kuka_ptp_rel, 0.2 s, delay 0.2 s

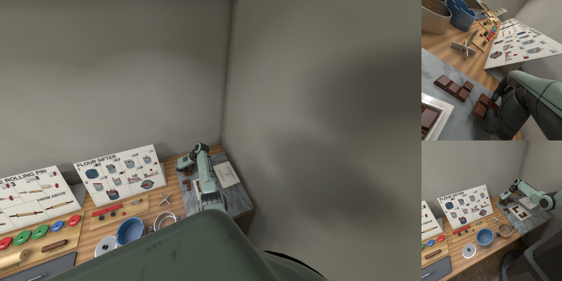R joints -77 32 55 37 -80 -95, 98 616 41, 4 14 -99, -97 26 0, 9, tips 22 35 129, 24 74 131, 8 53 77, -13 50 69. Torso joints 796. Base. Head 67 47. Camera 60 73 916, 26 62 -74, 92 -38 0

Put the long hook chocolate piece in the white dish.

PTP_REL {A1 0.01, A2 0.01, A3 0.07, A4 -0.01, A5 -0.06, A6 0.04}
GRIP(0.0)
